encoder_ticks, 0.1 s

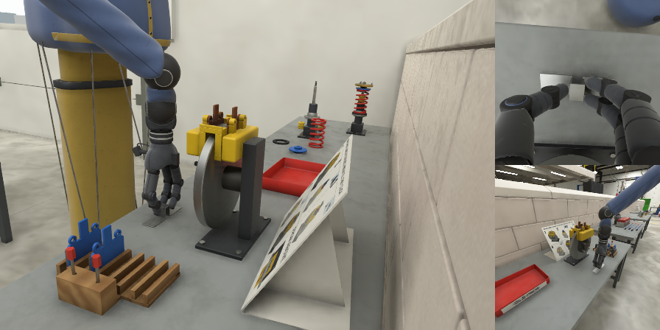R joints 81 43 -124 103 -51 -15 40, 635 -290 37, 0 0 -100, -28 96 0, 26, tips 0 -26 176, 15 23 178, -15 22 178. Torso joints 886. Base. Camera 1347 -891 463, -56 77 -31, 80 60 6
2967,2537,636,3215,1465,1878,2507,26,0,-26,176,15,23,178,-15,22,178,886,0,0,2048

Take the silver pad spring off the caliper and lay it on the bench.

2967,2537,636,3215,1465,1878,2508,29,0,-26,176,15,26,178,-15,25,178,886,0,0,2048
